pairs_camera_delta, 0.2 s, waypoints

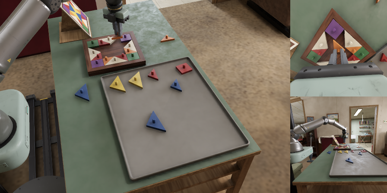R -126 -302 1297, 5 70 71, 87 33 -38, 11. Base. Camera 800, -5 -70 -71

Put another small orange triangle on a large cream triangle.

position x=-12 y=-11 z=+23 rotation rx=-0.1 ry=-1.4 rz=-1.4 grip=-11
